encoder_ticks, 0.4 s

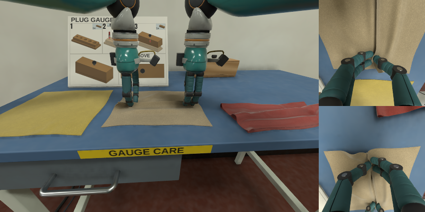R joints 86 38 -68 77 81 -87 -123, 540 -89 878, 1 1 -100, -100 1 -1, 0, tips 0 -9 146, 12 4 147, -12 8 147. L joints 90 37 -73 77 83 -86 59, 540 86 878, 2 3 -100, -100 0 -2, 0, tips 0 11 146, 12 -5 147, -12 -7 147. Torso joints 467. Base. Head 0 29. Camera 197 0 1043, 88 0 -48, 0 -100 0
3032,2477,1270,2929,2971,1053,650,0,0,-9,146,12,4,147,-12,8,147,3069,2472,1213,2925,2995,1069,2714,0,0,11,146,12,-5,147,-12,-7,147,467,0,0,2048,2049,2373

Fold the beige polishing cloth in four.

3030,2477,1269,2929,2970,1054,649,0,0,12,134,12,-12,138,-12,-9,139,3068,2472,1211,2926,2993,1069,2715,0,0,-13,134,12,11,139,-12,13,138,466,0,0,2048,2049,2373
